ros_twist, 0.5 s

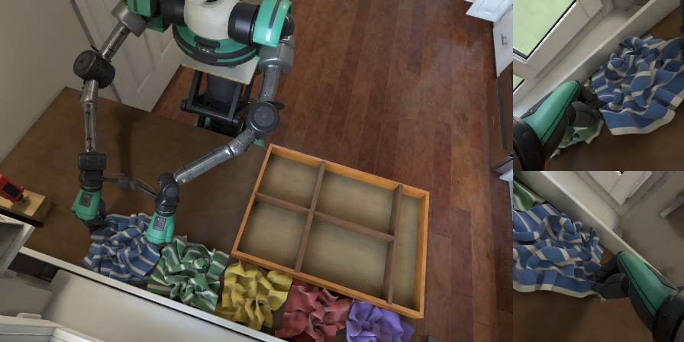R 707 -147 769, 0 0 -100, 100 0 0, 0, tips 15 39 125, 21 54 126, 2 52 126, -12 47 122, -27 49 109. L 705 58 767, 1 0 -100, -100 0 -1, 0, tips 14 -44 124, 27 -51 126, 5 -45 122, -10 -43 56, -22 -42 51. Base. Camera 901 366 1764, -47 -8 -88, -30 95 7

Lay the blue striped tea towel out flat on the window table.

right_twist: {linear: {x: -0.027, y: -0.010, z: 0.054}, angular: {x: 0.00, y: 0.00, z: 0.00}}
right_gripper: {position: 0.000}
right_thumb: {thumb_x: -0.001, thumb_y: 0.002, thumb_z: -0.002}
right_index: {index_x: 0.000, index_y: 0.000, index_z: 0.000}
right_middle: {middle_x: 0.000, middle_y: 0.000, middle_z: 0.000}
right_ring: {ring_x: 0.000, ring_y: 0.000, ring_z: 0.000}
right_little: {little_x: 0.000, little_y: 0.000, little_z: 0.000}
left_twist: {linear: {x: -0.027, y: -0.002, z: 0.053}, angular: {x: 0.00, y: 0.00, z: 0.00}}
left_gripper: {position: 0.000}
left_thumb: {thumb_x: 0.000, thumb_y: 0.000, thumb_z: 0.000}
left_index: {index_x: -0.001, index_y: 0.002, index_z: -0.001}
left_middle: {middle_x: 0.000, middle_y: 0.000, middle_z: 0.000}
left_ring: {ring_x: 0.000, ring_y: 0.000, ring_z: 0.000}
left_little: {little_x: 0.000, little_y: 0.000, little_z: 0.000}
cmd_vel: {linear: {x: 0.000, y: 0.000}, angular: {z: 0.000}}
